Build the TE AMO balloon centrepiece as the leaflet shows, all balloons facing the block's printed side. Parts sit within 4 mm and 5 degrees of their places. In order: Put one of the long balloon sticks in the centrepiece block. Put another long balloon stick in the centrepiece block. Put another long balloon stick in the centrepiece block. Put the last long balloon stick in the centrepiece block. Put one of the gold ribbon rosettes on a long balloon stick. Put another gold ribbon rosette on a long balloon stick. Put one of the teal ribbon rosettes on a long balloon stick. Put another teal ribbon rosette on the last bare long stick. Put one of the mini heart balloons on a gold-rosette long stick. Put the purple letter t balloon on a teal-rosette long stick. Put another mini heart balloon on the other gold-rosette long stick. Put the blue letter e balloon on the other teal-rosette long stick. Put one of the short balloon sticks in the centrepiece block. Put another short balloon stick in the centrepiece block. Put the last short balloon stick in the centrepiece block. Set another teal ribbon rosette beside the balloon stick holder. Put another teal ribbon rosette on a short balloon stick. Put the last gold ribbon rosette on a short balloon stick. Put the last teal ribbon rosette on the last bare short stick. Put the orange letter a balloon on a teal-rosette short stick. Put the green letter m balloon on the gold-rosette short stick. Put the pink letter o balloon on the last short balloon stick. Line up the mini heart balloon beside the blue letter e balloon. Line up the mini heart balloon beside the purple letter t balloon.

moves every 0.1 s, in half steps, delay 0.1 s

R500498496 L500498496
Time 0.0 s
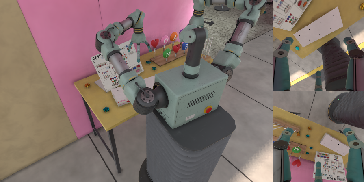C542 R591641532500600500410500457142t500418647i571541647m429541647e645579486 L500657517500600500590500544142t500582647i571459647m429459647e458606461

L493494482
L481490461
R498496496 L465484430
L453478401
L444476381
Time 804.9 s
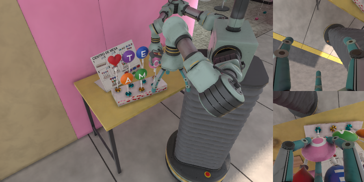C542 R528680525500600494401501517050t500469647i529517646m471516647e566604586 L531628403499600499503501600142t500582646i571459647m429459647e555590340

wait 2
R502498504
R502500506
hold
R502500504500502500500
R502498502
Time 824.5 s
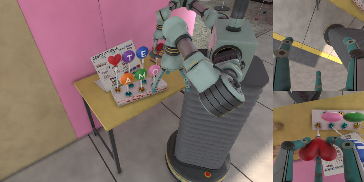C542 R535666548493600503401493509051t500467647i529517647m470517647e586598598 L531628403499600499503501600142t500582646i571459647m429459647e555590340

Ri496498499
Ri497499499
hold
hold
hold
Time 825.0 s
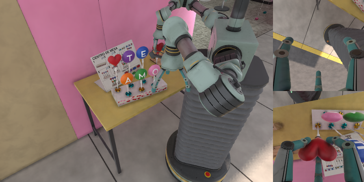C542 R535666548493600503401493509050t500468646i529516646m471517647e586598598 L531628403499600499503501600142t500582646i571459647m429459647e555590340

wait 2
R502498500500500498500
R502498500500500496500
R502498500500500494500i496500499
R500498500499500492500
hold
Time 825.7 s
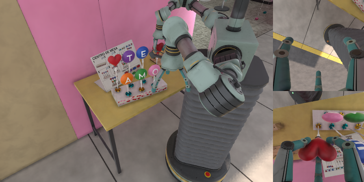C542 R535666548496600502400496509050t500468646i528517646m470517646e585598598 L531628403499600499503501600142t500582646i571459647m429459647e555590340

R502498500
hold
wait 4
R500498502500500498500
R496498502
R494500502500498496500
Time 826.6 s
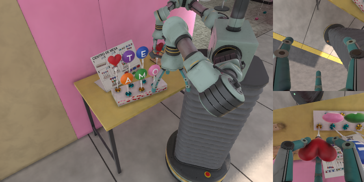C542 R535666548498600502400498509050t500468646i528517646m470517646e584597597 L531628403499600499503501600142t500582646i571459647m429459647e555590340

R494500504500498494500
R494500504
R492498505500500494500i498500500
R492498505500498494500
R494498504
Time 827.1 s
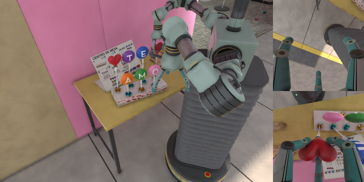C542 R533666548501600502400501508050t500468646i528517646m470517646e582597596 L531628403499600499503501600142t500582646i571459647m429459647e555590340

hold
R500498502502500498500
hold
hold
R502498500500500500500
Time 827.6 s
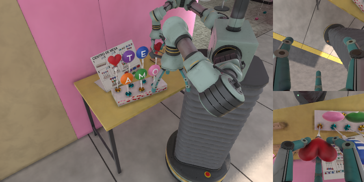C542 R532666549504600503400504507050t500468646i529517646m470517646e581597595 L531628403499600499503501600142t500582646i571459647m429459647e555590340

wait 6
R502500502
Rt500502499m503497499
Rt500501500i499500500
R502498502m502498500
hold
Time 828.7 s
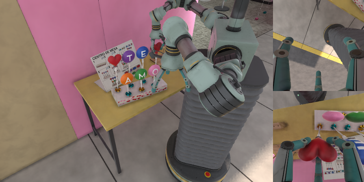C542 R532666549504600503400504507051t500468646i529517646m470517646e581597595 L531628403499600499503501600142t500582646i571459647m429459647e555590340

Rt500501500
hold
Ri499500500m502499500
Rt500501500i499500500m501500500
Rt500499500i501500500m499500500
Rt500498500i502501500m499501500
hold
Ri501501500m499500500
Rt500498500i501501500m499500500
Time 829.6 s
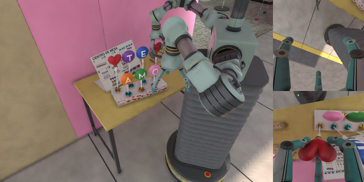C542 R532666549504600503400504507054t500466647i530518646m469518647e581597595 L531628403499600499503501600142t500582646i571459647m429459647e555590340

Rt500498500
Rt500496500i503502500m498502500
Rt500491500i508504500m493504500
hold
hold
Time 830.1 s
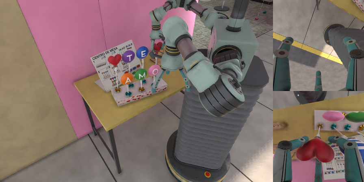C542 R532666549504600503400504507065t500459647i535520647m465520647e581597595 L531628403499600499503501600142t500582646i571459647m429459647e555590340

hold
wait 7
R506498502498500502500
R508496503496502504500
R512496505494502506500
R512494507493502509500
